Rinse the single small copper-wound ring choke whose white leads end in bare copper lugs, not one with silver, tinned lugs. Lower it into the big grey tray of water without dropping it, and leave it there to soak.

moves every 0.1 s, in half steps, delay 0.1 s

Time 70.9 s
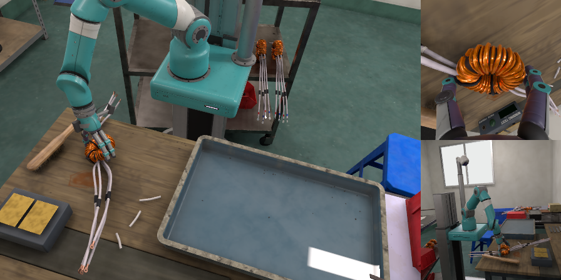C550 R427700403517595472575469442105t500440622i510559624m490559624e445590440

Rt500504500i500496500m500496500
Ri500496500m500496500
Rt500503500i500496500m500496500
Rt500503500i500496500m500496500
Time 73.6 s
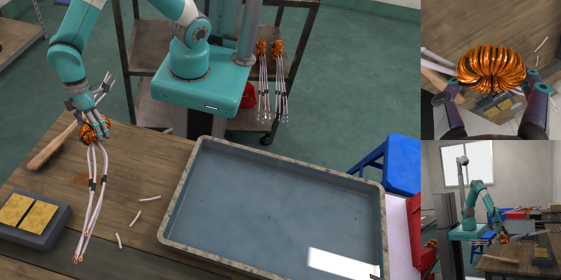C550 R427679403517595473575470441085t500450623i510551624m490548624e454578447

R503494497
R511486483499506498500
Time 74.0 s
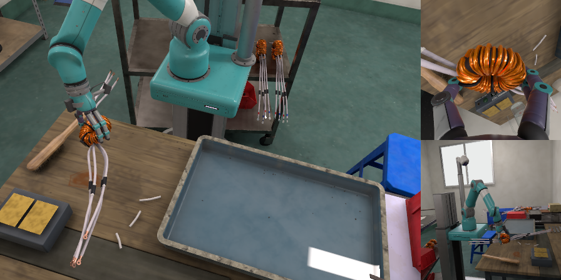C550 R428678401516595473573470439085t500450623i510551624m490548624e455578446

R545462426497520500500
R551460418494524499500
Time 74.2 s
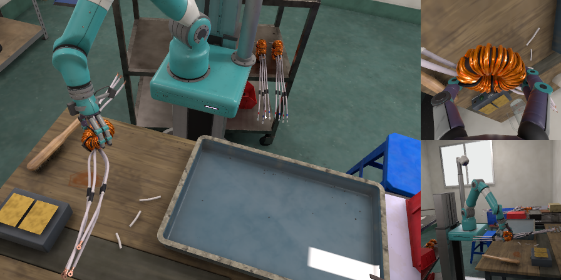C550 R433675394514595471569470435085t500450623i510551624m490548624e458577444

R554458418494526499500
R558460426494526499500
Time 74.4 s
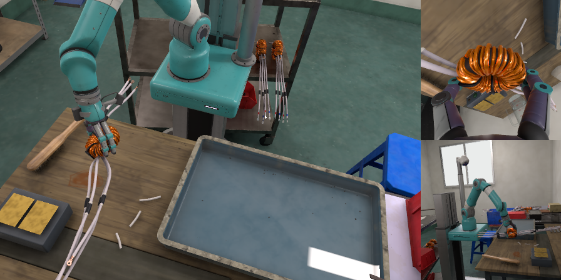C550 R438671385511595469563469429085t500450623i510551624m490548624e463575442

R560464432493526501500
R564466439492524499500
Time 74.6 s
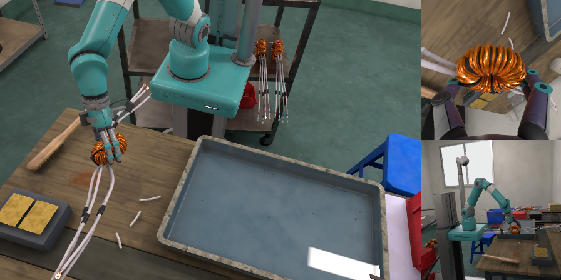C550 R445668377507594467556469423085t500450623i510551624m490548624e468574440

R567470446493524498500
R572476458493522498500
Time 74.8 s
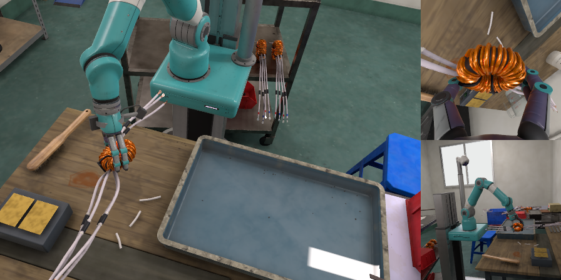C550 R452665371504594465548467419085t500450623i510551624m490548624e472574439

R577482470495522497500
R580486483496520495500
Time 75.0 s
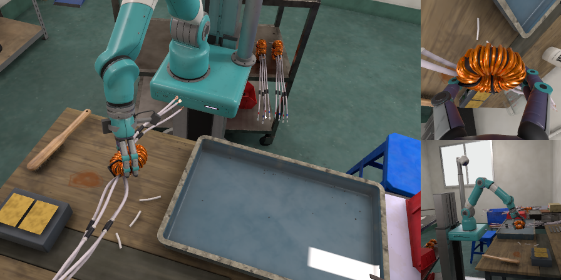C550 R460663366502593463541466415085t500450623i510551624m490548624e477573438

R583490493501520494500
R584492500502518496500
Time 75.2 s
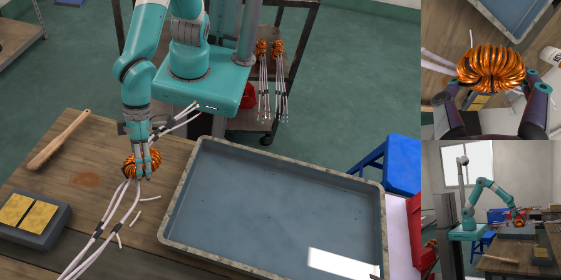C550 R468662365500593463534465413085t500450623i510551624m490548624e481572438

R583496506502518496500
R583496509501518494500
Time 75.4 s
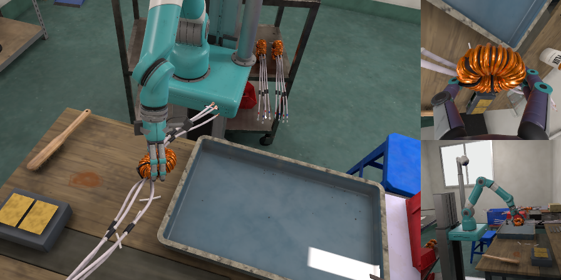C550 R477662365499594465527466410085t500450623i510551624m490548624e485571438

R586496509501518494500
R587496511502516496500
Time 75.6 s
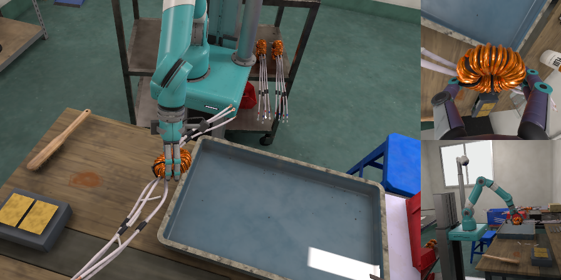C550 R486663366498594466520467408085t500450623i510551624m490548624e489570439

R589496509503516497500
R591494510502518499500
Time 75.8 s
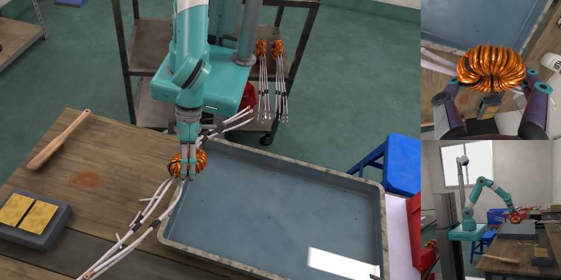C550 R496663367497594467514468406085t500450623i510551624m490548624e493570439

R593494508500520500500
R596496506497522500500
